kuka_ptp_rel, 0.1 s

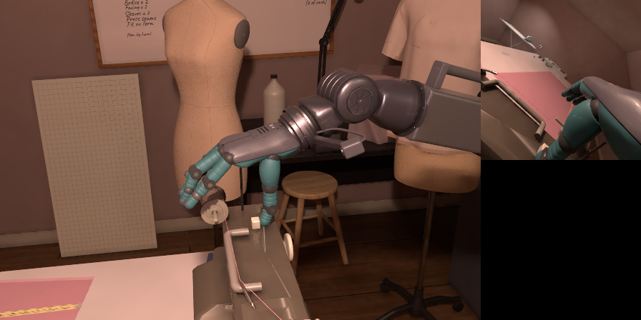R joints -8 107 136 3 -46 -3, 810 130 329, 41 8 -91, 90 16 42, 93, tips 16 -13 121, 21 103 119, 4 105 123, -13 105 119, -28 102 98. Torso joints 680. Camera 841 694 647, -9 -91 -40, -99 11 -4

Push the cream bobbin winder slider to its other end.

PTP_REL {A1 0.69, A2 0.76, A3 -3.8, A4 1.37, A5 -1.23, A6 -0.39}
